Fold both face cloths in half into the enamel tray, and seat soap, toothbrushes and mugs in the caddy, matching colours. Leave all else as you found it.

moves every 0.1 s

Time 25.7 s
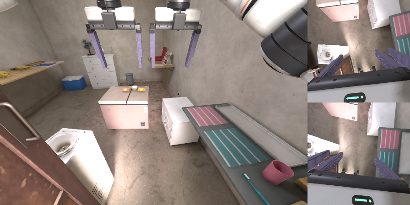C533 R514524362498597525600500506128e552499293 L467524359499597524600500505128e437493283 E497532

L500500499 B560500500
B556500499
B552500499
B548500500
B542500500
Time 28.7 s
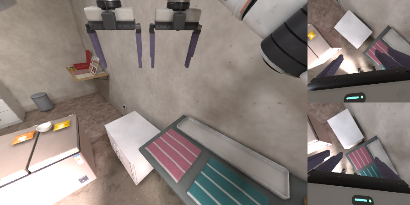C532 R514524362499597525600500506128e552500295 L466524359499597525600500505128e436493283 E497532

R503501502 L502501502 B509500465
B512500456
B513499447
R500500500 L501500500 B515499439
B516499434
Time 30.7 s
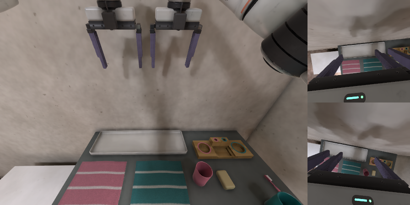C533 R514524362498597525600500506128e552499294 L467524359499597524600500505128e437493283 E497532

hold
hold
hold
L501500500
hold
hold
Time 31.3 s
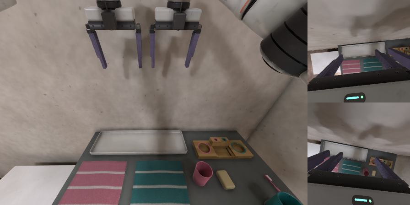C533 R514524362499597525600500506128e552499294 L466524359499597524600500505128e437493283 E497532

hold
hold
E495512
E485535
E474557
E471564
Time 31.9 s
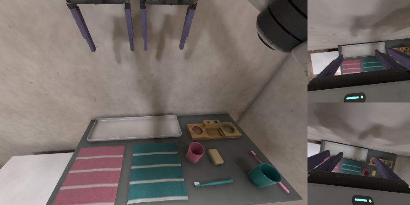C542 R505521364497597524599500513128e547496299 L457521358497597524599500512128e433490280 E493541

E478548
hold
hold
hold
hold
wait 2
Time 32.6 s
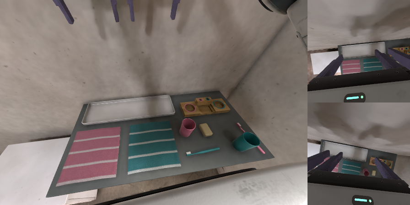C549 R497519366495597524598500518128e543494303 L450519357496597524598500518128e430487278 E489549

R493513491499495500497 L493513491499495500497
R486527481499491500500 L486526482499491500500
R483533477498489499485 L482532478499489499485
R481537473497486499500 L480537474497486498500
R479542470497483499481 L478542470496483498485
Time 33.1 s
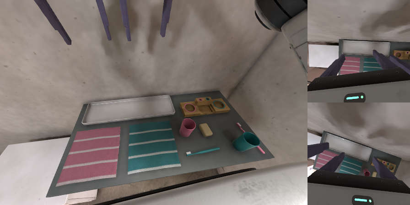C549 R490533356493597521594500535113e553502309 L443533348492597521594500535113e411487271 E489549

R478544468496481499500e508521510 L477544469496481499500e465505482
R477544468496480499485e503520508 L477544469497480498484e469506482
R477544468496479498500 L478544468497480498500e470509484
R478544468497479498485 L477544469496479498485e473511485
R478544468497478498500 L477544470496478497500e474512485
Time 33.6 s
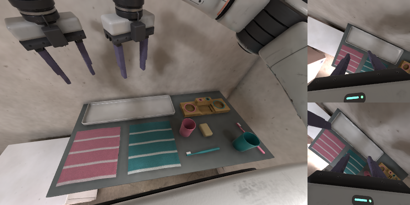C549 R477558338489599512573500568066e554514314 L430558330489599512573500568066e393492262 E489549

R479544468497478497484 L479544469497478497485e475513484
R478544468497478497500 L478544469497478497500e476514483
R478544468497478497487 L478543469497478497487e474520483
R479544469498479497500 L479543470498478497500e471528482
R479544469499479497500 L478544470498479497500e471533480
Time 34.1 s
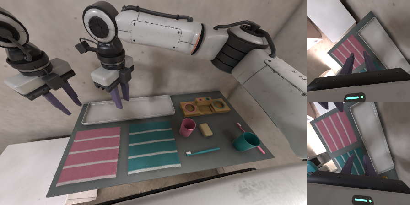C549 R466580322492600504542500591037e544527315 L419580315491600504542500591037e378502252 E489549

R479544469499479497500 L478544470499480496500e472538477
R479543469499480497500 L479544470499480496500e474539473
R479543469499481497500 L479543470499481497500e478538470
R479544470500482498500 L478543470500482498497e483534468
R479544470500484498500 L478543471500483498500e486534466
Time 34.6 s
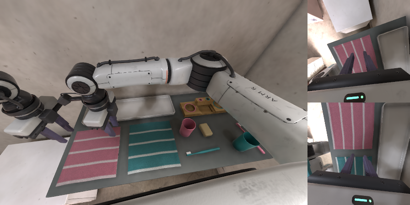C549 R453608303498600500501500600037e529539311 L405607296498600500501500600037e364523236 E489549

R481539472500486498500 L481539474500486498500e491527470
R489522484 L489523484500492499500
R497506496500498500500 L497506495
hold
hold
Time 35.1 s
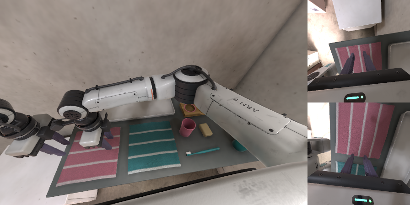C549 R448618295501600500487500599037e521544307 L400618289500600500487500599034e362530228 E489549

hold
hold
R500503500 L500503500
R499516499 L499516500
R498530498 L497530499e499511503
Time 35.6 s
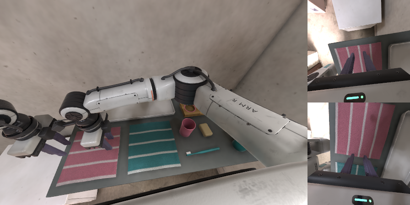C549 R447621295500600500488500599037e521546307 L400621289500600500487500599034e362531229 E489549

R498534498 L498535498e500512506
R499531499 L499531499e501508509
R500523499 L500522500e501504507
R500514500 L500514500
R500506500 L500506500
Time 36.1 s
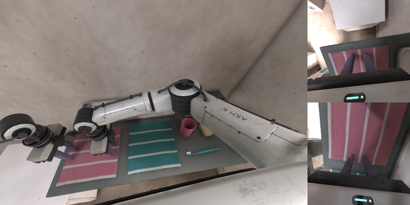C549 R447636295501600500488500599037e520553305 L399636289500600500487500599034e362535232 E489549

R500503500500501501497
R500503500500501500508
R500503500500500500500
hold
hold
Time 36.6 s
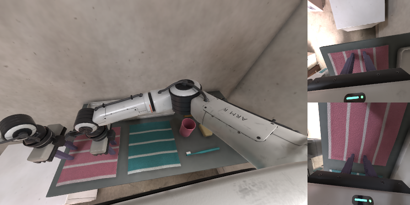C549 R447636295500600500488500599035e520553305 L399636289499600500487500599034e362535233 E489549

hold
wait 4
R500503500500500500490 L500503500500501499490
R500503500500500500490 L500503500500501499490
R500503500500500500490 L500502500500500500490
R500503500500500500490 L500502499499500500490
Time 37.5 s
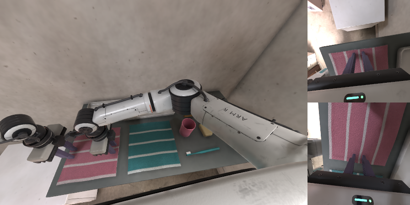C549 R447636295500600500488500599022e520553305 L399636289500600500488500599017e362535232 E489549

R501502501500500500490 L500502499499500500490
R501502501500501500490 L500502499500500500492
R501503501500501499491 L500502499500500500492
R500503501500500499493
hold
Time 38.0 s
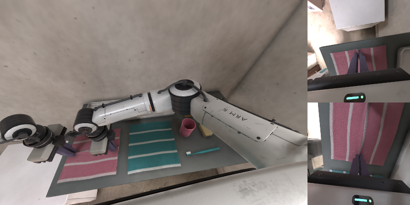C549 R447636295500600500488500599005e519553305 L399636289500600500488500599007e362535233 E489549

hold
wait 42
R500481502 L499480501
R500458504 L499458503
R500449504 L500449503500500500495
R500450503e503472505 L500450503
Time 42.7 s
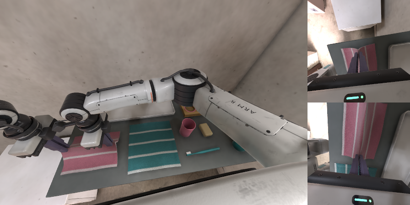C549 R447618296500600500488500599005e521546307 L399618290500600501488499599007e362533228 E489549

R500454507500500500500e502471504 L500453508500500500500
R500459513502500500500e503476503 L500458513502500500500
R501469522504500500500 L500469522504500501500e502488509
R501480531506500500500 L501479531506500501500e503486515
R501491542509500501500 L501490541509500501500
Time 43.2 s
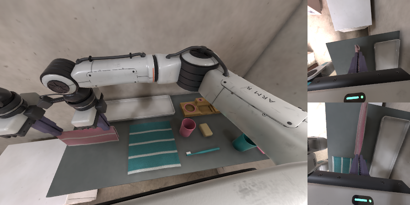C549 R447601308499600508488492599005e522534308 L399600302499600508488492599004e362527231 E489549

R501498550511499502500 L501498549511499501500
R502501553512499502500 L501501553512499502500
R502502554513500501500 L501502554513500502500
R502502554513500501500 L501502554514500502500e508498523
R501502554513500502500 L501502554514500502500e509498523
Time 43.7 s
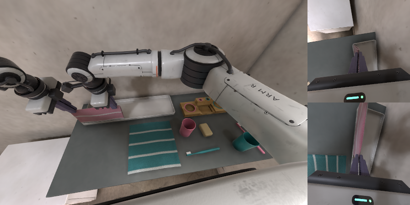C549 R448601335497596528488472595005e525533310 L400601328496596528488472595004e367525245 E489549

R501502555513500502500 L501502554514500502500e509501522
R502502554513499502500 L501502553513499502500e510505523
R501502553513499502500 L501502553513499502500e512504524
R501502550512500502500 L501501550513500502500
R501501531508500501500 L500500531509500501500
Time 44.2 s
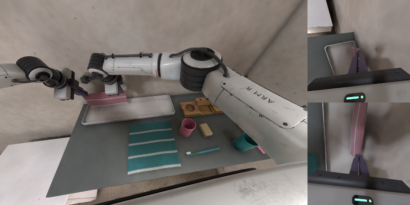C549 R449602366494586550488449585005e525535309 L401602359493586550488450586004e374526259 E489549

hold
hold
hold
hold
hold
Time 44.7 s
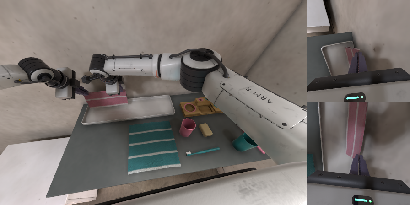C549 R449602367493585552488448585005e525535310 L401602360493585552488448585004e374527259 E489549

R500500500
R500501500 L500502500
R500511500 L500511501
R500521499 L499521500
R500525494e501508499 L500524494
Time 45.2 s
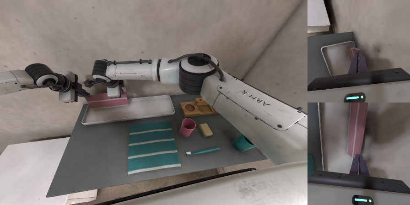C549 R449608366493585552488448585005e525538309 L401608360493586551488448585004e374529260 E489549

R502524488501500501500 L501523488501500500500
R503523483 L502522484502500500500
R503523482501500500500 L502523482
R503522482 L502523481501500500500
R503522481 L503522481
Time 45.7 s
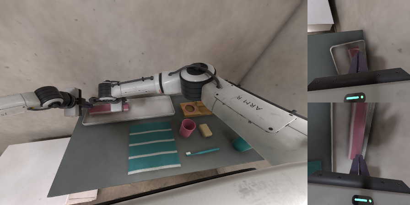C549 R450622357492584553489446584005e527544310 L402622350493584553488446584004e371535256 E489549

R503522481501500500500 L503522481501500501500
R503521482 L502521481
R503519482499500499500e498506499 L502519482500500500500
R502516483498500499500 L502516483499500499500
R502511484 L502511484498500500500
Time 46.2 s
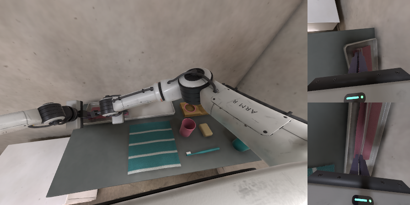C549 R452631347493585553488447584005e527548309 L404631340493585553488447584004e369540251 E489549

R502507486498500500500 L502506487498500500500e499498498
R502504492 L501504492
R501502497
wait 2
R500501500500500500514 L500501500500500500515
hold
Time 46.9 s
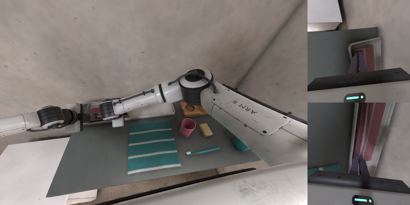C549 R452632344493585552488448584005e527548310 L404632337493585552489448584004e368539250 E489549

hold
hold
hold
R500502499
R500502499499500499506 L500502499499500500505
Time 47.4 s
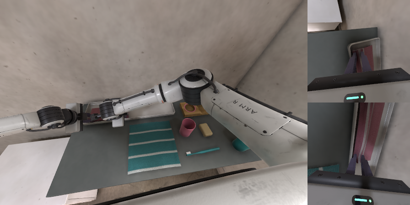C549 R452632344492585552489447584018e527548310 L404632338493585552489447584018e368539250 E489549

R500494496 L500493496
R501481491500500500504 L501481491499500500505
R504471489500500500500 L504471489
R507470487499500500500 L508471487499500500500
R519481485496501499500e519483508 L520481485496500499500
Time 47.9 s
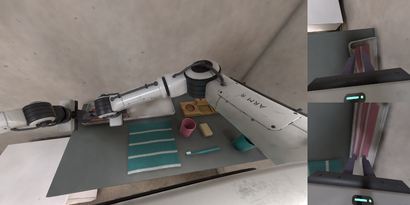C549 R454621339493586551488448585027e531542312 L406621333493586551489448585027e366535245 E489549

R536493481492501499504e531488511 L536493481493500499503e506493516
R546500477490500498500e541493511 L546499478490500499500e512492528
R549501476489500498500e543496508 L549501476488500499500e516492533
R548502475487501498500e545497506 L548502475487500498500e519495534
R548502475486501498504 L548502475487500498504e523496535
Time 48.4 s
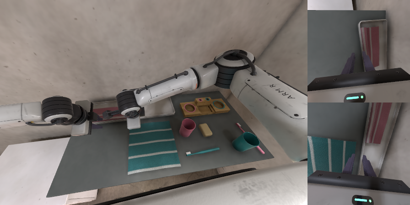C549 R477620326495594535488465593031e552538317 L430620320495594534487466593030e373532259 E489549

R549502475487500498500 L548501476487501498500e525497534
R549501474487500498500 L548500476487501498500e526498532
R548501474486501497500 L548501475487500498500e530500532
R548501475487501497500 L548501475488500498500
R548501475488500498500 L548500476489500498500
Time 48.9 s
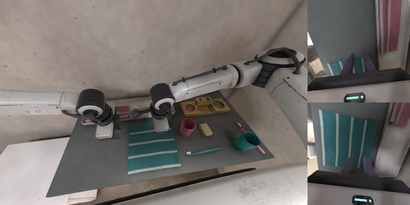C549 R504620312498599511488489599035e579537314 L457620306498599510487489599034e389531277 E489549

R549501475489500498500 L548500476490501498500
R536500482492500498500 L535500483493501499500
R515500492 L515500493
hold
hold
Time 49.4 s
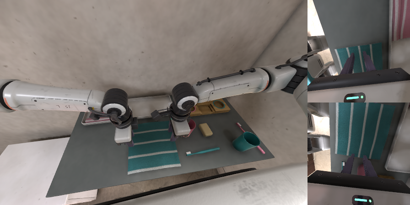C549 R519620304500600500487500599035e593537308 L471620299499600500488500599034e400533285 E489549

hold
hold
R500515500 L499515500
R501529500500501500500 L499529500
R501532500e496513501 L500532500
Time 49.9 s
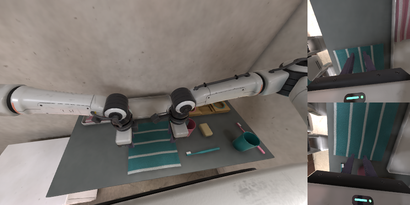C549 R519626304500600500488500599035e592541308 L471626299500600500488500599034e401537285 E489549

R500528500 L500528500
R500520500 L500520500
R500513500 L499512500
R500506500 L500506500
hold
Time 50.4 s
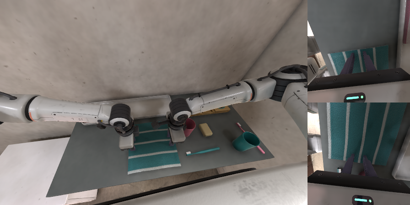C549 R519636305500600500488500599035e590545309 L471636299500600500488500599034e402542286 E489549

hold
hold
R500503500500500500490 L500503500499500500490
R500503500500500500490 L500503500499500500490
R500503500500500500490 L500503500500500500490
hold
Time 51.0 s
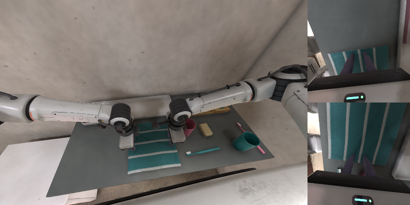C549 R519636305500600501488500599029e590545309 L471636299499600500488500599034e402542286 E489549

R500503500499500500490
R500503500499500500490 L500503499499500500490
R500503500500500500490 L500503499499500499490
R500503500500500500490 L500503499500500499492
R500503499500500500491 L500503499500500500492
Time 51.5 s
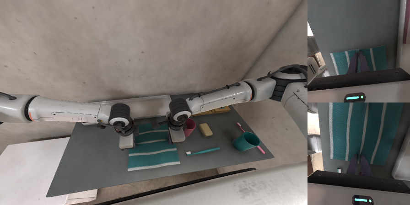C549 R519636305500600500488500599017e590545309 L471636299500600500488500599008e401542285 E489549

R501503500500500500492
R501503500499500500495
hold
hold
hold
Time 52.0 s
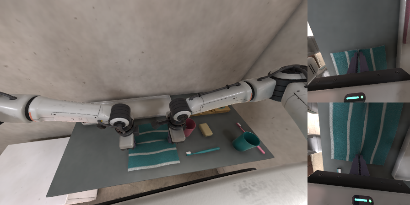C549 R519636305500600500488500599004e590545309 L471636299500600500488500599008e402542286 E489549

hold
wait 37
R501481501 L500481501
R500459503 L499459502e495473499
R500449503 L499449503500500500495
R500450503500500500500 L500450504
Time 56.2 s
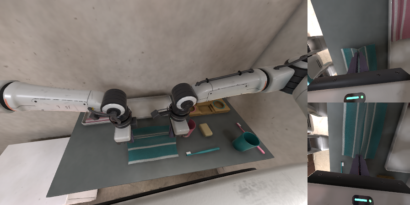C549 R519618306500600500488500599004e592538308 L471618300500600500488500599007e400533285 E489549

R499455507501500500500 L499454508500500500500
R499460512502500500500 L499460512502500501500
R499469522504500500500 L498469521504500501500
R498479531506500500500e500485499 L498479531506500501500
R497490541509500501500 L497490541509500501500
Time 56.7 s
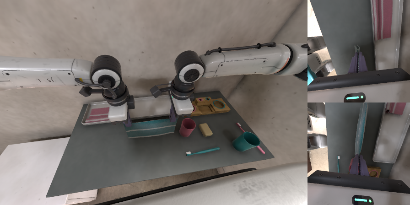C549 R518601315499600506488494599004e594527307 L470601310499600506488494599004e399523283 E489549

R497497549512499501500 L497498548511500502500e508495504
R497501553512499502500 L497501552512499502500
R496503554513500502500 L497502553513499502500
R496503554514500502500 L496504553514500502500
R496502554514499502500 L496503554514500501500
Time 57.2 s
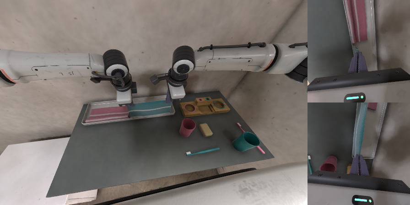C549 R516601344496596528488472595004e592529308 L468601338496596528488472595004e405523286 E489549

R497502554513499502500e494503503 L496502554513500501500
R497502555513500502500e492504504 L496502554513500502500
R496502555514500502500e492505504 L496502553514500502500
R497502550513499502500 L497502549513500501500
R498501530509499501500 L498501530509500501500
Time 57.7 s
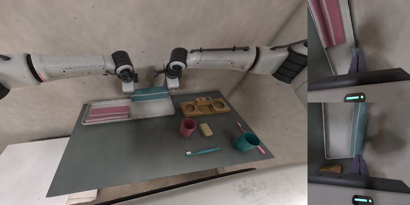C549 R515602375493586550488450586004e587531310 L466602368493586550489450586004e412527290 E489549

R500500510 L499500510
hold
hold
hold
L500501500
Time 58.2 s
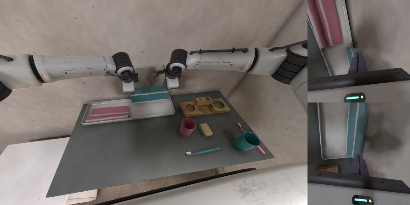C549 R515602376493585552488448584004e587531310 L466602369493585552489448585004e412528290 E489549

R500500500 L500501500
hold
hold
L500501500
hold
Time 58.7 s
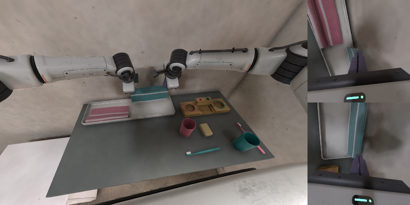C549 R515602376493585552488448584004e587531311 L466602369493585552489448585004e413528290 E489549

R500506500 L500506500
R501517499 L501517499
R502524496 L502524495
R502525490 L502524489
R502523485501500500500 L502523485501499500500
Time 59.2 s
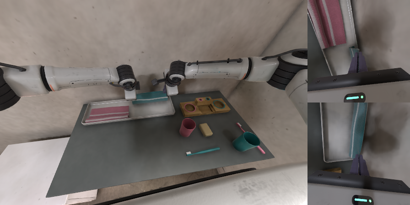C549 R515611374493585552488448585004e587536310 L467611367493585552489448585004e413532290 E489549

R503522482 L502523482
R503523481501500500500 L503522481501500500500e496507499
R503522481e501506499 L502522481501500500500e497507499
R503521481501500500500e504509497 L502522481501500500500e497509500
R503521482 L502522481
